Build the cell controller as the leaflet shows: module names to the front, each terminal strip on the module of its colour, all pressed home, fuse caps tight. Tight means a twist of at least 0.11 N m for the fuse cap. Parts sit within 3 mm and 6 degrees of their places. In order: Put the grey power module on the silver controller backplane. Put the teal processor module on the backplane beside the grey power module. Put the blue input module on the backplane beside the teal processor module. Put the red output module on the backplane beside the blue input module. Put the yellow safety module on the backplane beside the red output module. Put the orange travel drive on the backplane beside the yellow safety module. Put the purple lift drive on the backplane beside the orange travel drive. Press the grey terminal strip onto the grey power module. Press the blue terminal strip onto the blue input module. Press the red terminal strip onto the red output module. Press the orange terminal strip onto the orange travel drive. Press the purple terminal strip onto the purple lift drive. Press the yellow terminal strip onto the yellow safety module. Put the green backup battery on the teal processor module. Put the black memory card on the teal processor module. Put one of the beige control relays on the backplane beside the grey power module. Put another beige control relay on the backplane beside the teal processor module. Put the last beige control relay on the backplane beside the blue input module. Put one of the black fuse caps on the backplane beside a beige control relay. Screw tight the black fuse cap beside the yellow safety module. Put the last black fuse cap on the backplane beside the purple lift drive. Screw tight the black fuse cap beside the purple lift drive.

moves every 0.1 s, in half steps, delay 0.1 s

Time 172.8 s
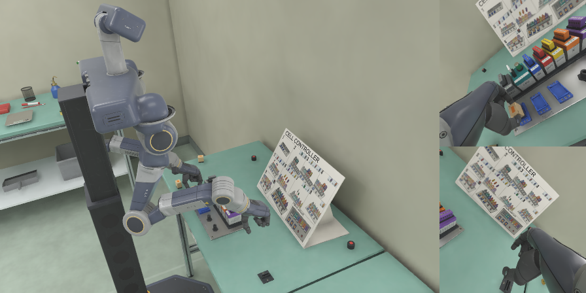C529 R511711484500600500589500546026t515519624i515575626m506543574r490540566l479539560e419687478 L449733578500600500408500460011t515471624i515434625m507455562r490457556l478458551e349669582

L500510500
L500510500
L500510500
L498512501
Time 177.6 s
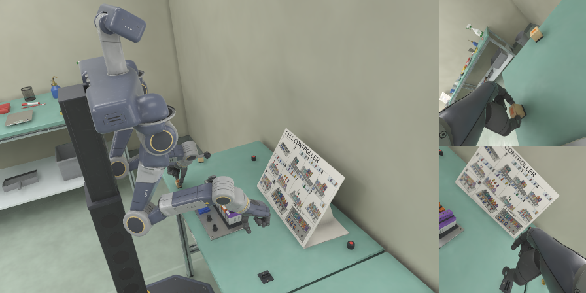C529 R511711484500600500589500546026t515519624i515575626m506543574r490540566l479539560e419687478 L429739603477597488544500410011t515472624i516434624m506456571r490460563l479461557e380682554

Lm500500497
Lm500500497r500500497l500500498
Lm500500497r500500497l500500498
hold
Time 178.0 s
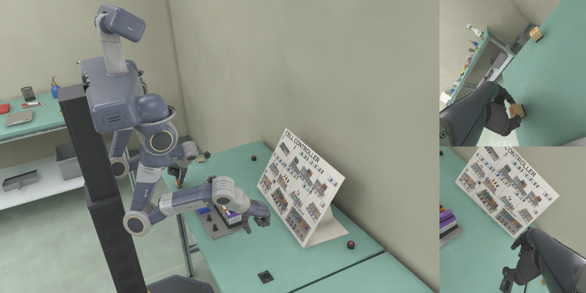C529 R511711484500600500589500546026t515519624i515575626m506543574r490540566l479539560e419687478 L429739603477597488544500410011t515471624i516434625m506456568r490460560l479461554e380682554

L500488500m500500497r500499498l500499498
L500466497
L506448491500510500500
L512438479500530500500m500499498r499499499l500499499
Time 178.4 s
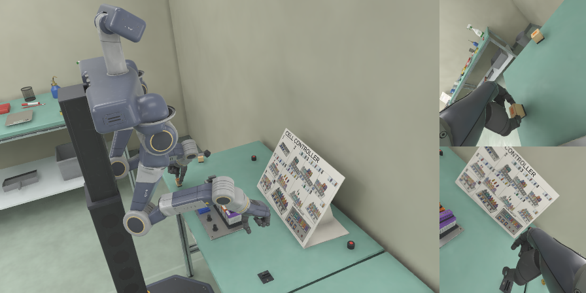C529 R511711484500600500589500546026t515519624i515575626m506543574r490540566l479539560e419687478 L429734602477597489543500410011t515471624i516434625m506456564r491459557l479460552e379682554

L519438466500548500500
L525446457500558500500e462482498
L532456452500562500500t503482494r500498499l500499500e464480495
L535464447500564500500e466486508
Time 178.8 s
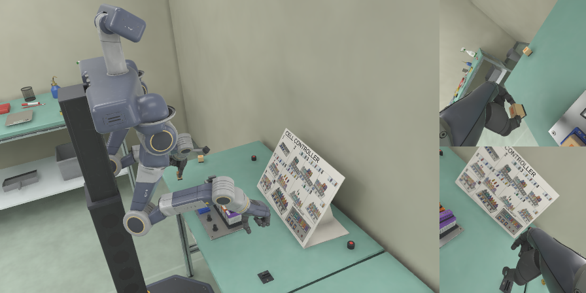C529 R511711484500600500589500546026t515519624i515575626m506543574r490540566l479539560e419687478 L434721595474597498508500400012t515471624i516434625m506455563r490458557l478459551e372679554

L537474443500564500500
L538482440500562500500
L539492439500562500500
L539502439500564500500
